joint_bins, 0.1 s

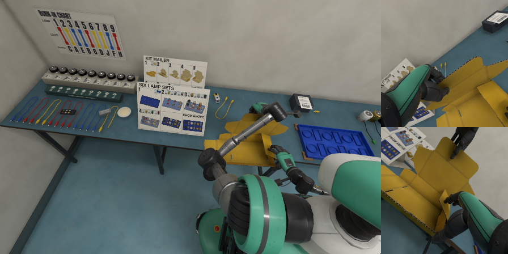R joints 28 48 -75 132 -28 -65 78, 382 -39 894, 46 13 -88, 85 24 47, 95, tips 15 -10 123, 20 96 126, 4 104 125, -13 105 121, -28 104 102. L joints 48 20 -39 112 17 -103 46, 516 78 1049, 5 0 -100, -100 -6 -5, 0, tips 16 -44 123, 21 -56 125, 5 -57 122, -13 -56 121, -27 -56 109. Torso joints 314. Base. Camera -83 385 1746, 58 4 -82, 13 -99 5

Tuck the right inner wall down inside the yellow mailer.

130 124 128 126 132 125 123 190 128 129 128 128 128 128 128 126 128 128 126 128 128 128 128 128 128 128 128 128 128 128 0 128 128 128 128 128 128 128 128 128 128 128 128 128 128 128 128 128 128 128
